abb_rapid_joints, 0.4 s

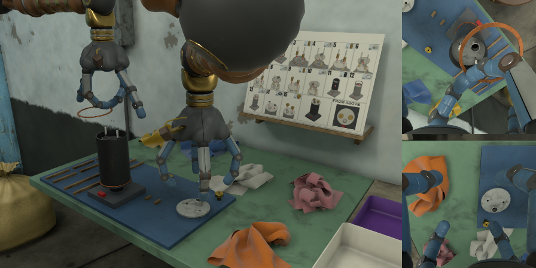R joints 76 61 -116 113 52 -81 3, 511 -324 169, 0 0 -100, 71 71 0, 112, tips 0 -66 179, 65 0 178, 0 66 178, -65 0 178. L joints 31 65 -101 114 63 -91 86, 517 0 286, 0 0 -100, -100 0 0, 0, tips 0 8 163, 131 0 168, 0 -8 162, -132 0 169. Torso joints 621. Base. Camera -63 -776 540, 74 58 -33, 61 -79 0
T_ROB_R: MoveAbsJ [75.5,60.6,-116.1,113.3,52.3,-80.7,2.7], vmax, fine, tool0;
T_ROB_R: g_MoveTo 112.1;
T_ROB_R: Set_thumb [0.0,-65.8,178.7];
T_ROB_R: Set_index [65.1,0.1,178.4];
T_ROB_R: Set_middle [0.0,65.9,178.4];
T_ROB_R: Set_ring [-65.0,-0.4,178.4];
T_ROB_L: MoveAbsJ [30.5,65.2,-101.2,114.4,62.7,-90.8,86.2], vmax, fine, tool0;
T_ROB_L: g_MoveTo 0.0;
T_ROB_L: Set_thumb [0.0,8.0,162.5];
T_ROB_L: Set_index [131.3,0.0,168.5];
T_ROB_L: Set_middle [0.0,-8.3,162.3];
T_ROB_L: Set_ring [-131.9,-0.1,168.7];
Set_torso [621.4];
Set_base [0.0,0.0,0.0];

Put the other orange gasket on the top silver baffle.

T_ROB_R: MoveAbsJ [75.6,60.6,-116.1,113.5,52.3,-80.8,2.8], vmax, fine, tool0;
T_ROB_R: g_MoveTo 112.5;
T_ROB_R: Set_thumb [0.0,-65.7,178.7];
T_ROB_R: Set_index [65.4,0.1,178.5];
T_ROB_R: Set_middle [0.0,66.2,178.4];
T_ROB_R: Set_ring [-65.4,-0.4,178.5];
T_ROB_L: MoveAbsJ [29.2,63.5,-102.4,105.3,60.8,-85.9,80.0], vmax, fine, tool0;
T_ROB_L: Set_thumb [0.0,4.3,159.4];
T_ROB_L: Set_index [131.4,0.0,168.4];
T_ROB_L: Set_middle [0.0,-5.7,160.7];
T_ROB_L: Set_ring [-131.8,-0.1,168.8];
